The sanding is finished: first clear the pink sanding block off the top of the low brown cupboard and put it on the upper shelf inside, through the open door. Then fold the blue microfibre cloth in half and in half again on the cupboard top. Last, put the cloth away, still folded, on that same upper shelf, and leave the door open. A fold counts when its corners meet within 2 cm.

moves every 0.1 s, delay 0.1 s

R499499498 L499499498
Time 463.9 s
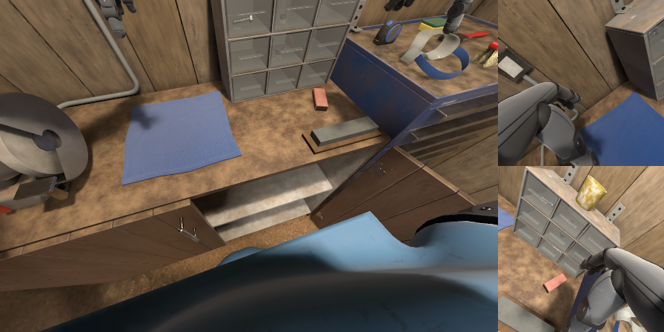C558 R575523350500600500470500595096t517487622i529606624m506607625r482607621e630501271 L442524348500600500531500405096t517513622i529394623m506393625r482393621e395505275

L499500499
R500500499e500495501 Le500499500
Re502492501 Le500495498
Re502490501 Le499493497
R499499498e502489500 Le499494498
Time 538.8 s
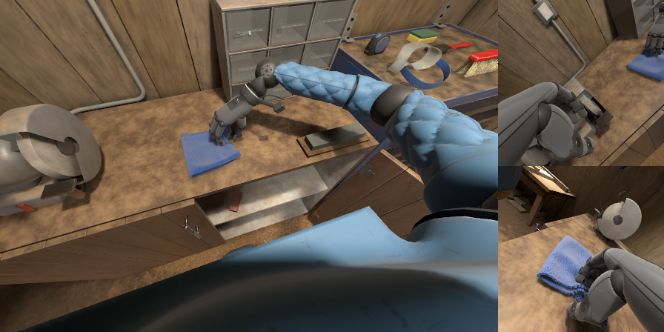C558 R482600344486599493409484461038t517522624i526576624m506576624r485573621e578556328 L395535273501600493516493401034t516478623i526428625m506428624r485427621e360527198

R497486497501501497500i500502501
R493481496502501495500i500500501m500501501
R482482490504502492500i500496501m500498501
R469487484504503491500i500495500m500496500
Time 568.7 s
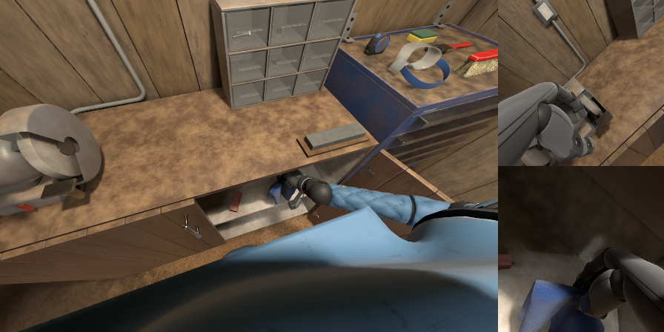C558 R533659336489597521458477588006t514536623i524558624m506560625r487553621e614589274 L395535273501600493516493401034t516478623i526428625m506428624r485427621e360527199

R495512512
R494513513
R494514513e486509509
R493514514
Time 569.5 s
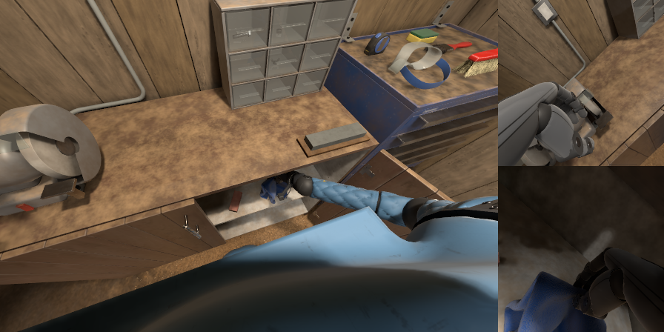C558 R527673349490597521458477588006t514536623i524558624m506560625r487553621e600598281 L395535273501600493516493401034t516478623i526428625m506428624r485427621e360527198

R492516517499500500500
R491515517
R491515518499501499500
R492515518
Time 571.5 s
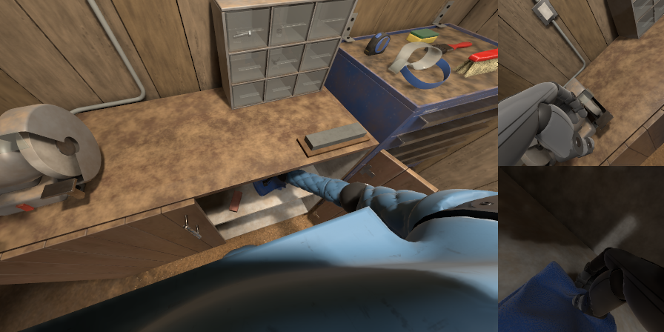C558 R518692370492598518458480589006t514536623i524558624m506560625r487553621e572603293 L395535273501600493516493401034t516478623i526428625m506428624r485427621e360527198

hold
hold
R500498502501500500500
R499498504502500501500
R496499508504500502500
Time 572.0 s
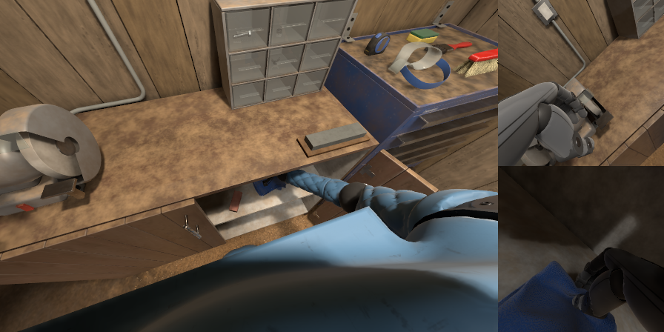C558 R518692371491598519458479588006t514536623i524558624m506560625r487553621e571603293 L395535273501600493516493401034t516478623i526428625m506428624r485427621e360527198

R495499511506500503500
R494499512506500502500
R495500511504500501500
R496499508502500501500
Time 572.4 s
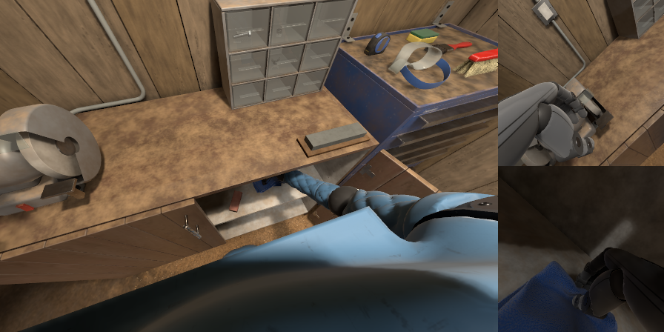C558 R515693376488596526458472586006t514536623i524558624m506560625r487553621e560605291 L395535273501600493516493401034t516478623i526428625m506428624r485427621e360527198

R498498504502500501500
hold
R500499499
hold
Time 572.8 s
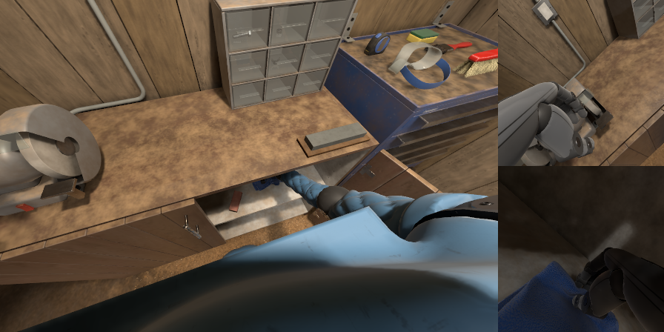C558 R514693378487595528458469586006t514536623i524558624m506560625r487553621e556605291 L395535273501600493516493401034t516478623i526428625m506428624r485427621e360527198

hold
hold
Rt503504498i500499499m500499499r500505500
Rt503493500i501508501m500507500r499512500
Rt502485501i501514501m500512500r499515500
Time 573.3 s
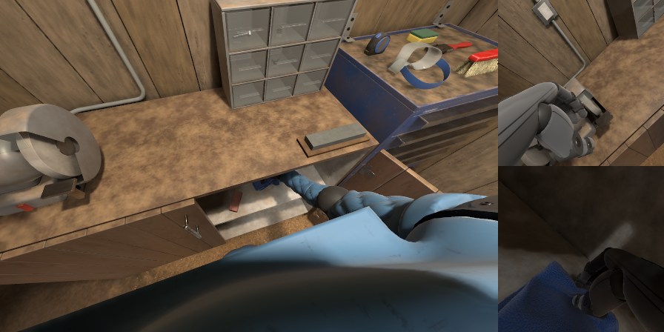C558 R514693378487595528458469586008t515536623i525559624m506561625r487556621e556605291 L395535273501600493516493401034t516478623i526428625m506428624r485427621e360527198

Rt502484501i501514501m500512500r499511500
Rt501485501i501509500r499510500
Rt501487500i500503499m500503499
Rt500489500
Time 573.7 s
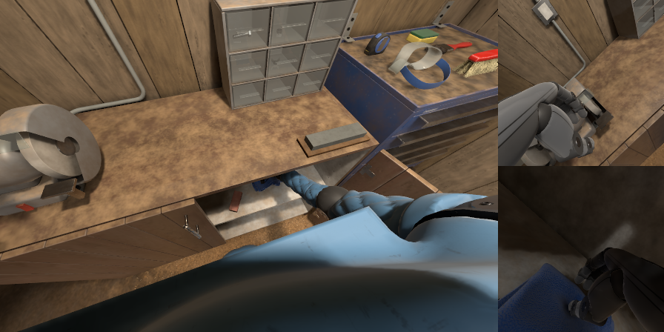C558 R514692378487595528459469586033t517524623i526573625m506574625r485571621e556605291 L395535273501600493516493401034t516478623i526428625m506428624r485427621e360527198

Rt500490500m500499500
hold
R503499498t500491501i500502501m500502501r500502500
R503495499501500501500t500491501m500502500
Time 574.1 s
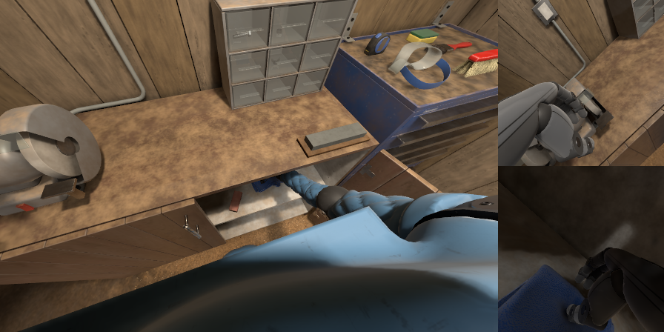C558 R514692378487595528459469586037t517519622i526573624m506573625r485573621e557605291 L395535273501600493516493401034t516478623i526428625m506428624r485427621e360527198

R502490499502500502500
R502480498505500503500
R503472494507500504500t499498501
R509475477505500502500t499504500
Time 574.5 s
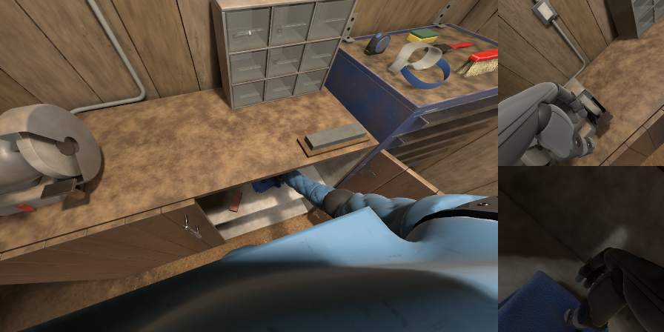C558 R514686378484593533460464584047t517511623i526575625m506575625r485575621e566608285 L395535273501600493516493401034t516478623i526428625m506428624r485427621e360527198

R514483459502500501500t500507500e545505465
R516488450e542502462
R516490449t500504500e536500461
R516492449
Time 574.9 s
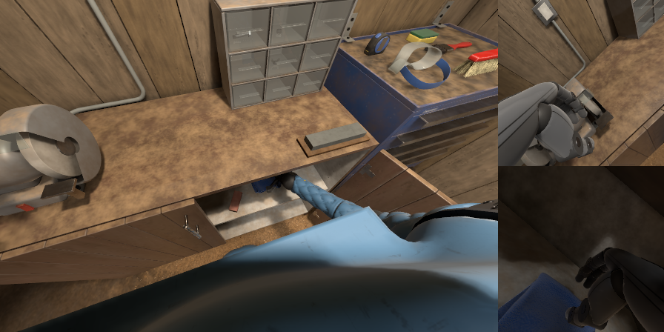C558 R519679360483592535460461583041t517517624i526575625m506575625r485575621e584609269 L395535273501600493516493401034t516478623i526428625m506428624r485427621e360527198

R517493450
R517492450499500500500
R517492450
R517493450
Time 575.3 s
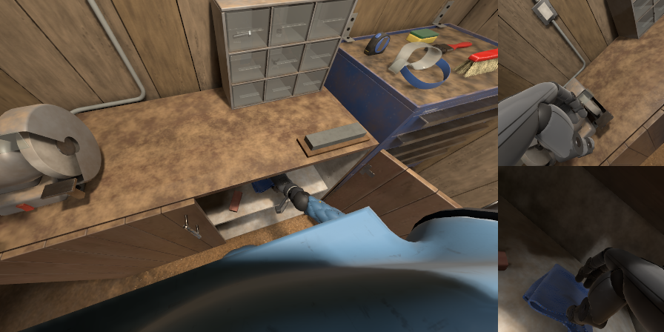C558 R527676338483592535460461583040t517518624i526575625m506575625r485575621e595606249 L395535273501600493516493401034t516478623i526428625m506428624r485427621e360527199

R517493450500499499500e514486456
R516493453e512484459
R514494458499500500500e505486460
R510496469e501490469
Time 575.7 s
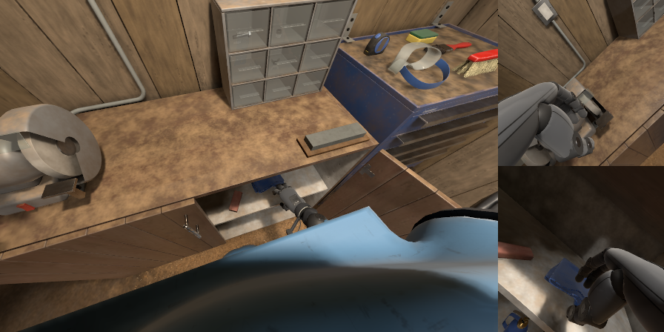C558 R533673317483593534459462583040t517518624i526575625m506575625r485575621e599600230 L395535273501600493516493401034t516478623i526428625m506428624r485427621e360527199

R507497482e499493481
R504499492e499497492
R501499497
hold
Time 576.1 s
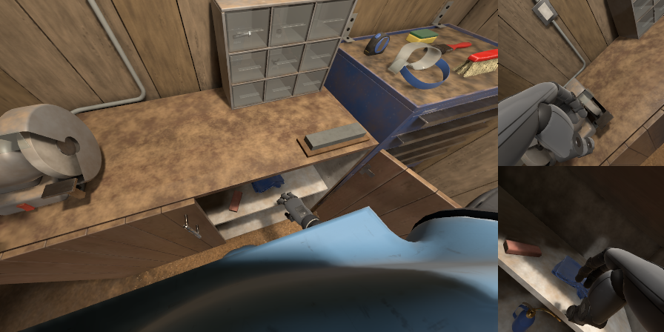C558 R536672310483593533460463584040t517518624i526575625m506575625r485575621e599598225 L395535273501600493516493401034t516478623i526428625m506428624r485427621e360527199

hold
R500500501501498499500t500498500i500502500m500502500r500503500
R500501504501496497500t500492500i501508500m500508500r499508500
R499503507502492495500t500487500i501513500m500513500r499513500
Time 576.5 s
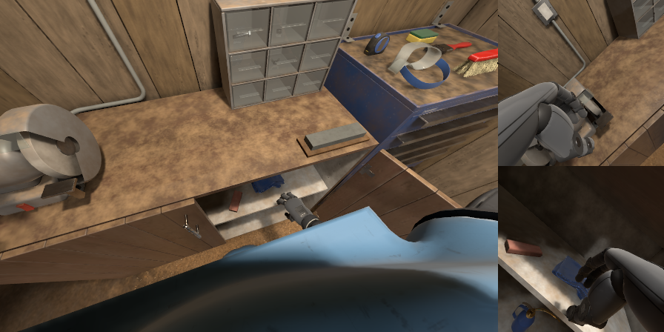C558 R536672311484593534456463582045t517516624i526577625m506578625r485578621e601598227 L395535273501600493516493401034t516478623i526428625m506428624r485427621e360527199

R498504510503488493500t500488500r499511500
R497505512504486492500m500507500
R497505513504485491500
R497505513504485491500
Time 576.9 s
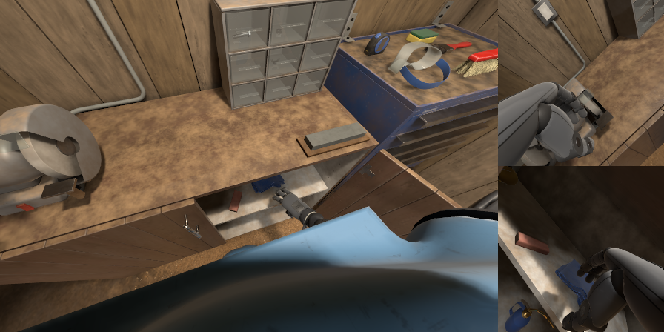C558 R534675316489593536436465569067t517505624i527588625m506589625r484589621e606598241 L395535273501600493516493401034t516478623i526428625m506428624r485427621e360527199

R498505513504485491500
R498506513505485491500
R498506515505484491500
R497507515505484492500
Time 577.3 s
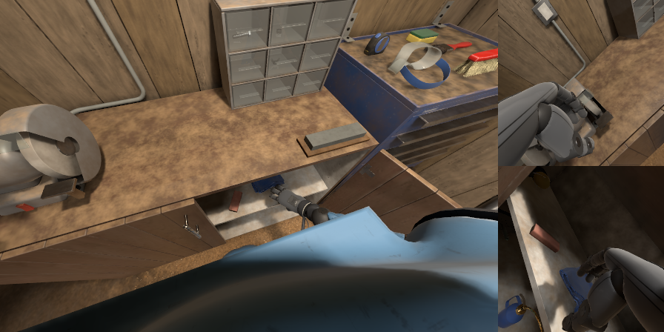C558 R533678323493591541417472549068t516504624i527588625m506589625r484589621e609597257 L395535273501600493516493401034t516478623i526428625m506428624r485427621e360527199

R497507516506485492500
R496508516506485492500
R497508517507485493500
R496508517507485493500
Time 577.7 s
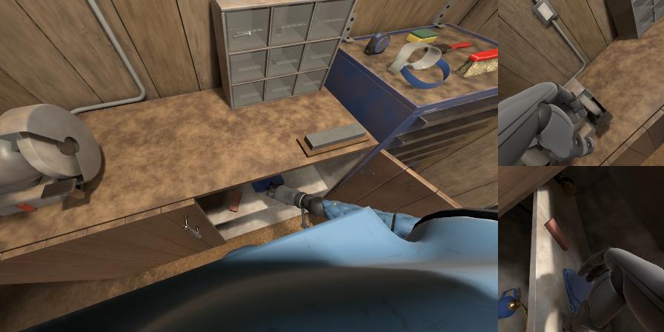C558 R532682330493587548406479525068t516504624i527588625m506589625r484589621e607597268 L395535273501600493516493401034t516478623i526428625m506428624r485427621e360527199

R495509517507485493500
R497508518507486494500
R497507515506487495500
R498505511505491497500
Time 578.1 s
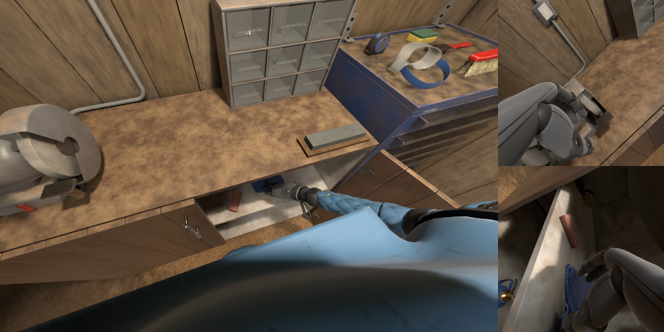C558 R529686338490583556401487502068t516504624i527588625m506589625r484589621e602599275 L395535273501600493516493401034t516478623i526428625m506428624r485427621e360527198

R499503506503495498500
R500501502
hold
R500499499500500500500
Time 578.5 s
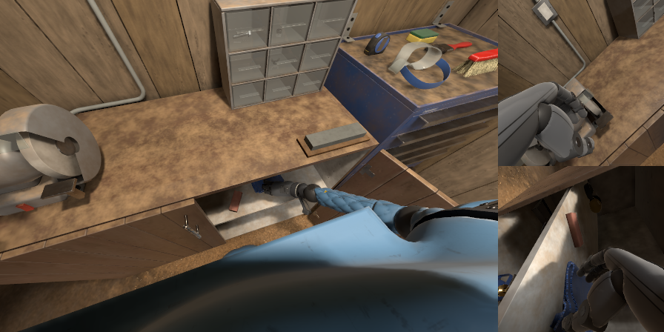C558 R529687340489581557401489497068t516504624i527588625m506589625r484589621e600600275 L395535273501600493516493401034t516478623i526428625m506428624r485427621e360527198

hold
hold
R501500501
R500502503500499501500
R499504507
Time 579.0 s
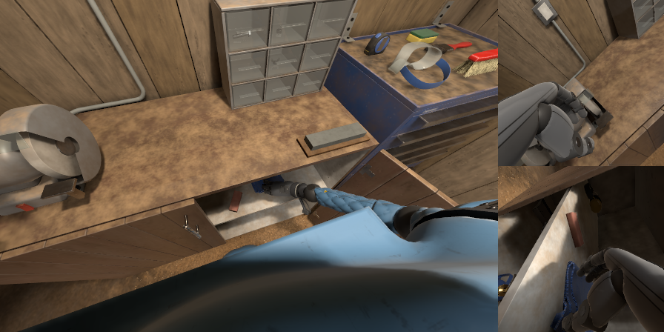C558 R529688341488581557401488496068t516504624i527588625m506589625r484589621e599600275 L395535273501600493516493401034t516478623i526428625m506428624r485427621e360527198

R499506509500498501500
R499505510
R499503508
R499500506501500501500
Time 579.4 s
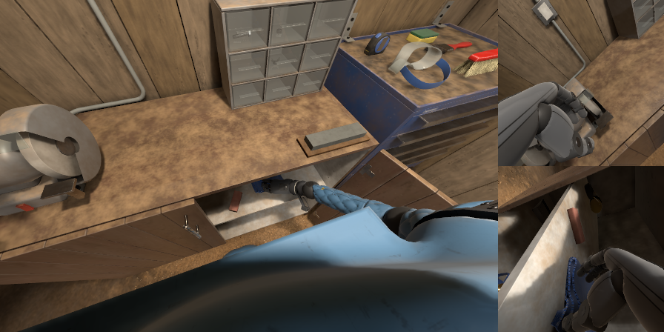C558 R528690345486581557401487494068t516504624i527588625m506589625r484589621e594603276 L395535273501600493516493401034t516478623i526428625m506428624r485427621e360527198

R499500503
R500500501
hold
hold
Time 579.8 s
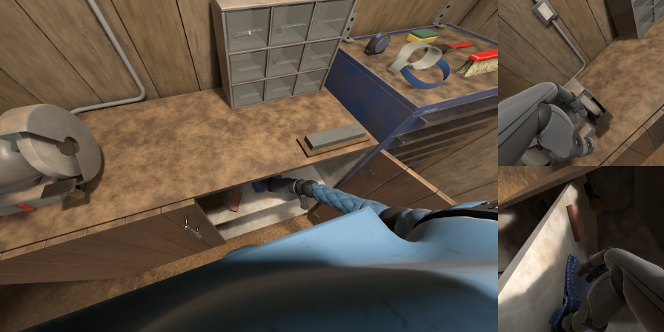C558 R528690346486581558401486494068t516504624i527588625m506589625r484589621e593604276 L395535273501600493516493401034t516478623i526428625m506428624r485427621e360527198

hold
R500502499
R499505499
R499506499
R500505500
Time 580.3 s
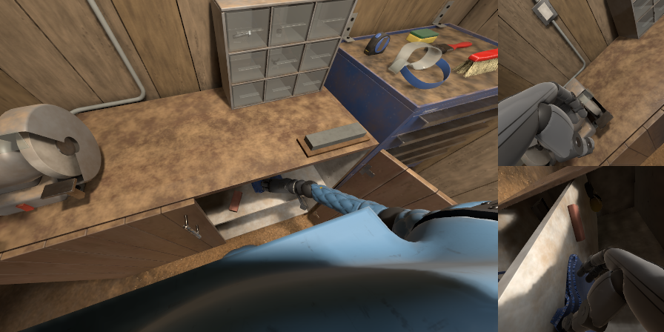C558 R527692346485581557401486494068t516504624i527588625m506589625r484589621e590605275 L395535273501600493516493401034t516478623i526428625m506428624r485427621e360527198

R500505500
R499504500i500501499
hold
hold
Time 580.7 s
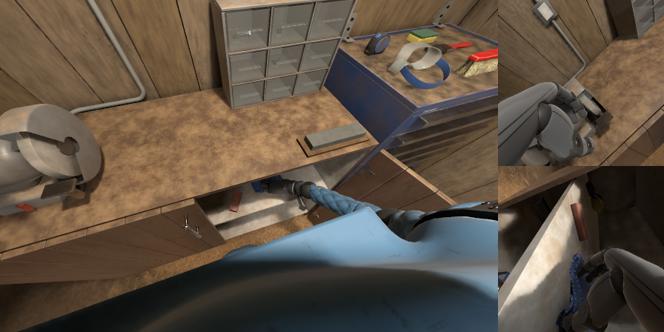C558 R527694346485580558401486494068t516504624i527588625m506589625r484589621e588606275 L395535273501600493516493401034t516478623i526428625m506428624r485427621e360527199

R501501500
Rt501501500
hold
Rt501499500i500503500m500502500r500502500
R501500500499499499500t501498500
R502500501499498499500t502497500i500504501m500502500r500502500
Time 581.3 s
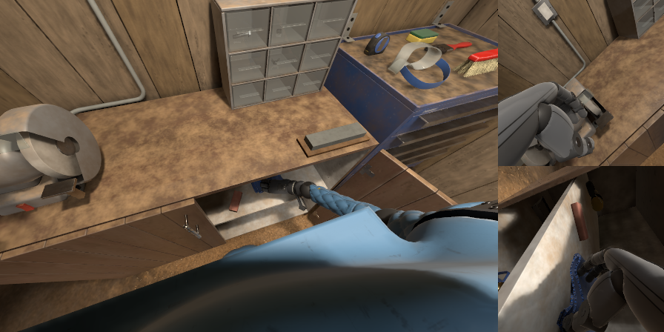C558 R527694347485581557401487494069t516504624i527590624m506590625r484590621e588606276 L395535273501600493516493401034t516478623i526428625m506428624r485427621e360527199

R503500501500498499500t502495500i500505501m500502500r500502500
R503500501500498499500r500502500
R503501501500497499500t501493500i501505500m500503500r500503500
R503501501t500493499i501506499m500504500r500504500
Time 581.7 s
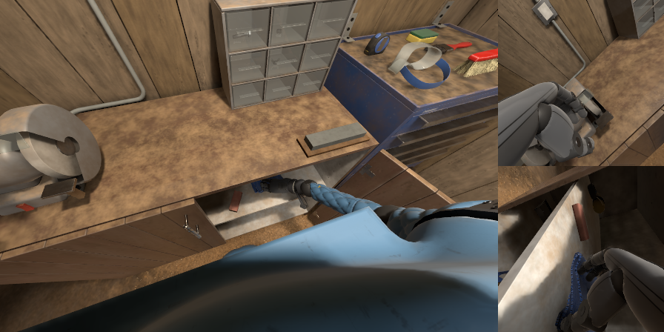C558 R528694347484581556401488490076t518501624i528594625m506592625r483593621e589605278 L395535273501600493516493401034t516478623i526428625m506428624r485427621e360527199

R503501501500498500500t500493499i501506499m500504500
R503500501500497500500t500493499i501507499m500504500r500504500
R502500500500498499500
R502500500500498499500t500498500i500505499m500503500r500503500
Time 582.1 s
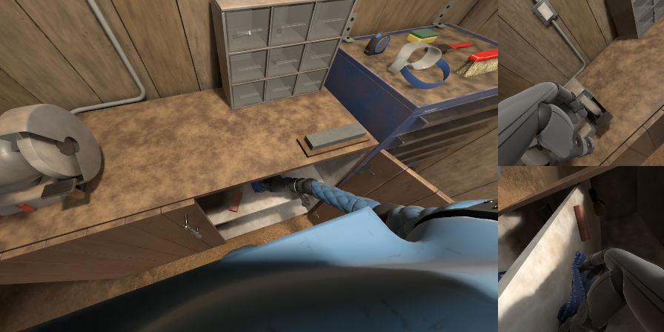C558 R529694348483581556402488487090t517492623i529601624m506597625r483597621e588605279 L395535273501600493516493401034t516478623i526428625m506428624r485427621e360527199

R501500500500498499500t499501501i500503499m500503500r500503500
R502500501500498499500t499500501i500504499m500504500r500504500
hold
R502500500500499499500i500502500
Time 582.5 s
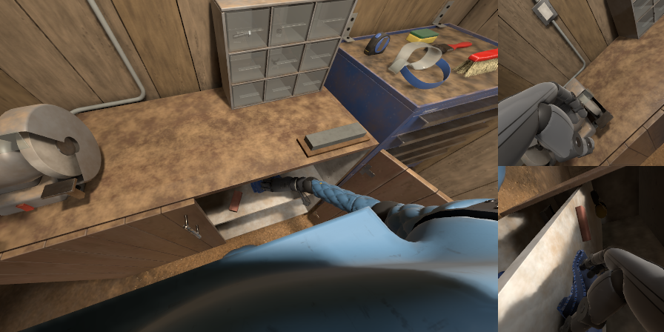C558 R530694348482581555402488484094t517492623i529605624m506601625r483601621e588604280 L395535273501600493516493401034t516478623i526428625m506428624r485427621e360527198

R502500500
R501500500500499500500i500499501
Ri500497501
hold
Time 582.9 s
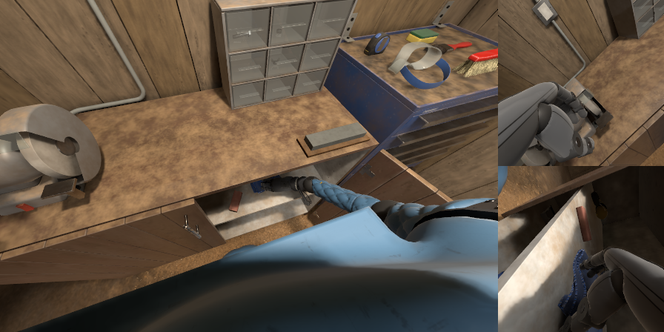C558 R530695348481581555402488483094t517492623i529604624m506601625r483601621e588604280 L395535273501600493516493401034t516478623i526428625m506428624r485427621e360527198

Ri500497501
R501499500
R501498500
R502497499i500497500
R502494498e504499496
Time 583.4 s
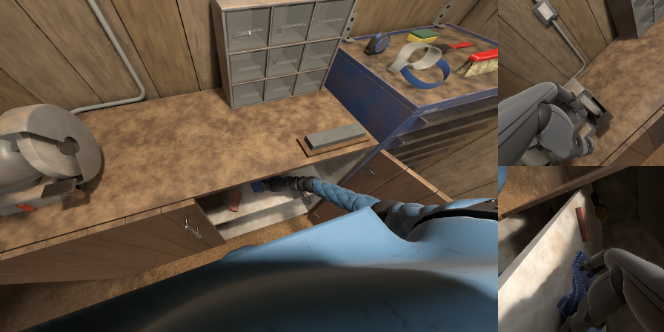C558 R530694348481581555402488483093t517492623i529602625m506601625r483602621e589604280 L395535273501600493516493401034t516478623i526428625m506428624r485427621e360527198

R502491497t500504500i500498500m500498500r500498500
R501489496500501500500t500510500i500496499m500492500r501493500
R500489494500502500500t500513500i499494498m500488500r501489500
R498491492500503500500t500506500m500489500r501489500
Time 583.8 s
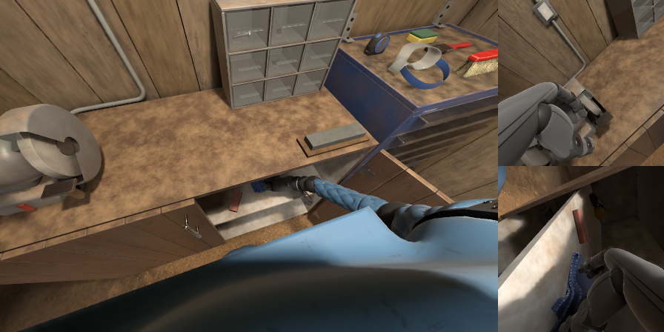C558 R530690347482582555402489485076t517501624i528593626m506594625r483595621e594602278 L395535273501600493516493401034t516478623i526428625m506428624r485427621e360527198

R497494490500504501500t500505500i500495499m500495500r500496500
R497495491501505501500t500502500m500497500r500497500
R497496492501505501500t500506500m500499500r500495500
R498497494t500501500m500500499r500499500
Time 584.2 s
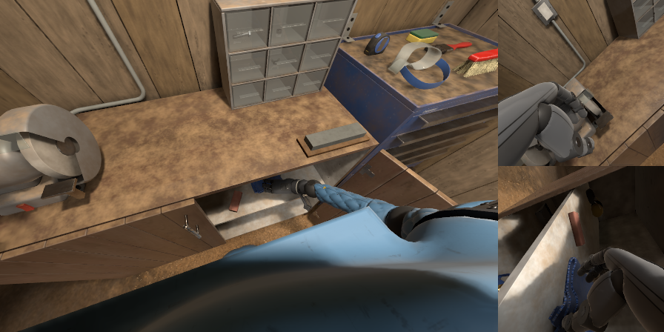C558 R529688343485581557401488492066t517506624i527589625m506588625r484588621e597602275 L395535273501600493516493401034t516478623i526428625m506428624r485427621e360527198

R499498496500502500500i500499500m500499500
Rr500501500
hold
hold
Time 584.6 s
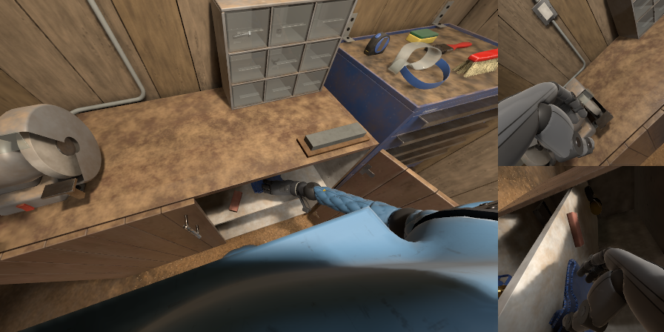C558 R529688342486581557401488494065t517506624i527588625m506588625r484588621e597602274 L395535273501600493516493401034t516478623i526428625m506428624r485427621e360527198

R498502504500503501500m500501500
R496504508501505502500
R496504508501504501500
R497504506
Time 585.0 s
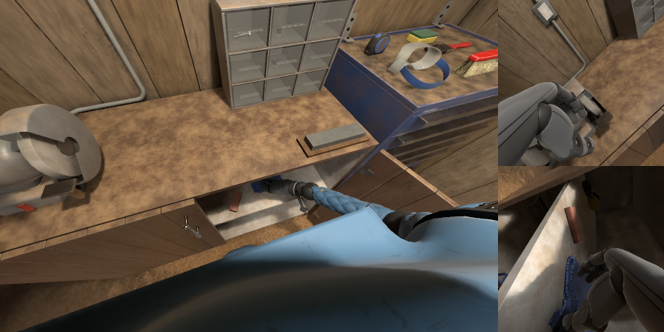C558 R527690345488581558401486499065t517506624i527588625m506588625r484588621e593604273 L395535273501600493516493401034t516478623i526428625m506428624r485427621e360527198

R498504504
R499505501
R500506500
R499506500
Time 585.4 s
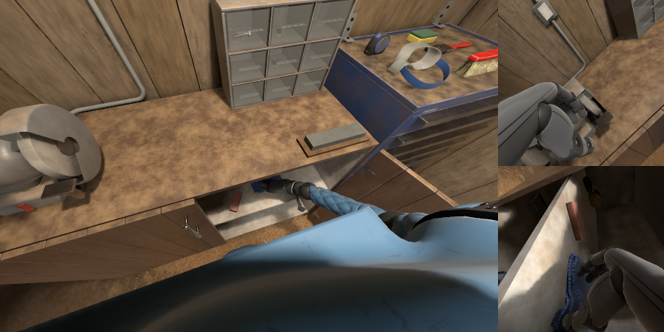C558 R527693346488581558401486499065t517506624i527588625m506588625r484588621e589606274 L395535273501600493516493401034t516478623i526428625m506428624r485427621e360527198

R500505500
R500504501
hold
R501501500
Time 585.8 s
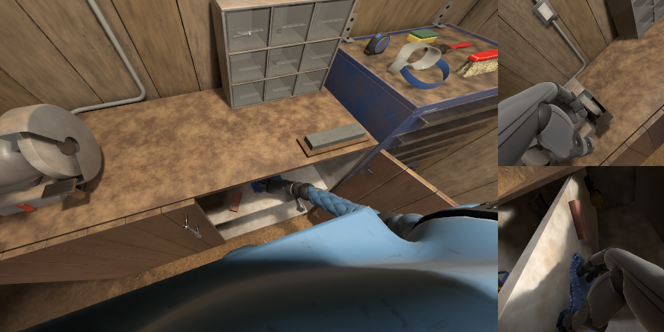C558 R526694347488581558401486499065t516506624i527587625m506588625r484588621e587607274 L395535273501600493516493401034t516478623i526428625m506428624r485427621e360527199

Rt501499500
Ri500501500
Rt501497500i500502500m500501500r500502500
R501501499500498500500i500503500
R500501499500497500500t501496500i500504500m500502500r500503500
R499501498500497500500t502495500i500505500m500503500
R499500497500497500500t502495500i500505500r500502500
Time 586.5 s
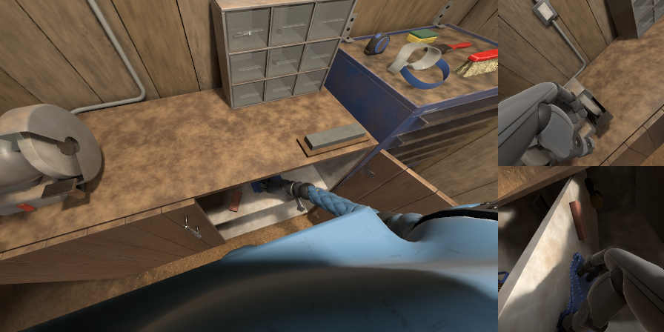C558 R526694346486580558401486496069t516504624i527589625m506590625r484590621e587607274 L395535273501600493516493401034t516478623i526428625m506428624r485427621e360527199

R499500498500497500500t502494500i501507500m500503500r500503500
R499501498500497500500t502494500
R499501497499497499500t502493500i501507499m500503500r500503500
R499501497499497499500
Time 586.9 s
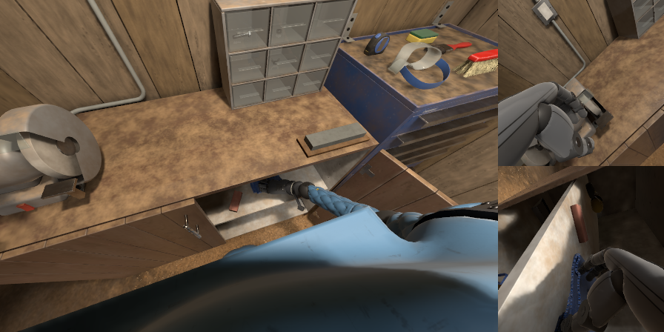C558 R525694346484580557401486492077t517500624i528594625m506593625r483593621e587606275 L395535273501600493516493401034t516478623i526428625m506428624r485427621e360527199

Rt502495499
Rt501497500i500502500m500499500r500499500
Rt500504501i500497501m500498500r500495500
Rt500510501i500493501m500496500
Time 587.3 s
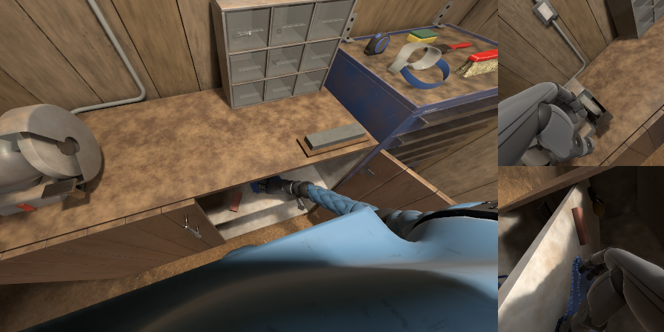C558 R525694346483581557401487490080t516498624i528596625m506594625r483593621e587606276 L395535273501600493516493401034t516478623i526428625m506428624r485427621e360527199

Rt501511501i499493501
R500501499500499500500t501506500i500496500m500499500r500500499
R500500498500498499500t501496500i500502500m500504500r500505500
R500500498500497499500t501490499i501505499m500507500r499508500
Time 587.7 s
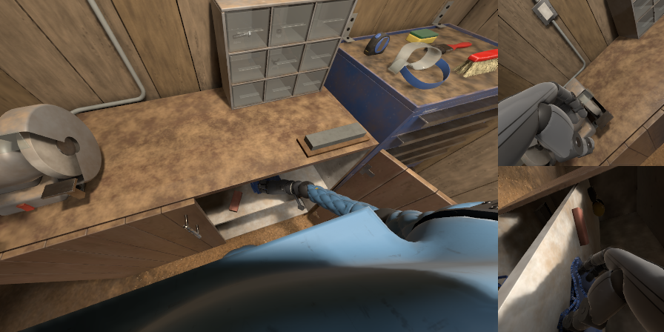C558 R524694345483581556401487489071t516505625i528592625m506592625r483591621e587606276 L395535273501600493516493401034t516478623i526428625m506428624r485427621e360527199

R500501498500497499500t501492499i500504500m500505500r500505500
R499501498t502490499i501507500m500505500r499506500
R499501497500498499500t502491499i501507500
R499500497500497499500t502490498i501509499m500504500r500505500
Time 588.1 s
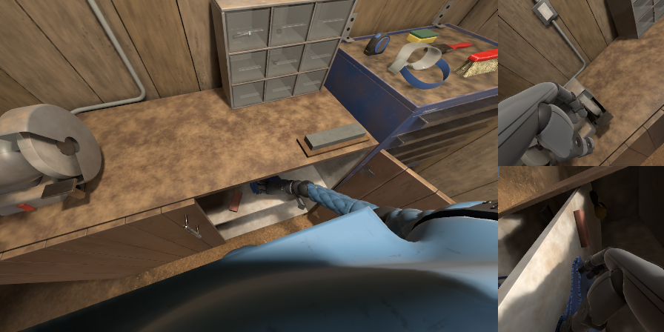C558 R524694345482581556402488486088t516494624i528599626m506599625r483599621e587606277 L395535273501600493516493401034t516478623i526428625m506428624r485427621e360527199

R499501497t502492498i501507498m500503500
R499501498500499500500
hold
Rt500503501i500499500m500499500r500496500
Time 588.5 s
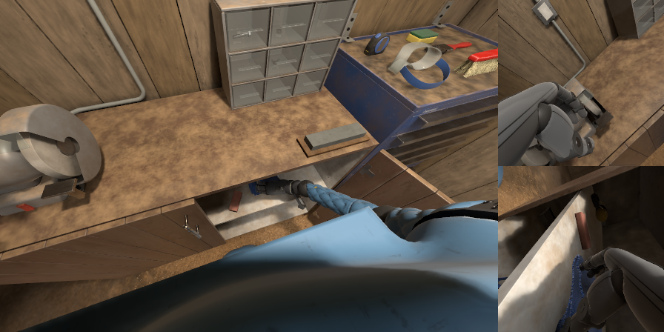C558 R523694345481581556402488484096t517488622i529603624m506602625r482602621e587606277 L395535273501600493516493401034t516478623i526428625m506428624r485427621e360527199

Rt500509503i500495502m500497500r500495500
Rt500514503i499493502m500496500
R501499498t500514503i499492502m500495500r500497500
R502498497t500507502r500496500
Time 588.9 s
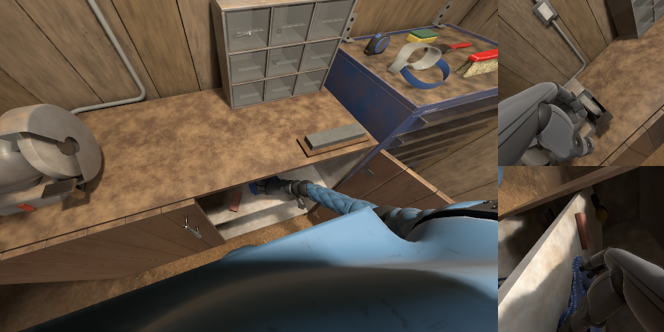C558 R523694344481581556402488484083t517499625i528599626m506598625r483597621e587606277 L395535273501600493516493401034t516478623i526428625m506428624r485427621e360527198

R503497495t500501500i500496500
R504495492t500497499i500499499r500497500
R506492487499502501500t500496499i500501499m500501500
R507489483498504502500m500501500r500498500
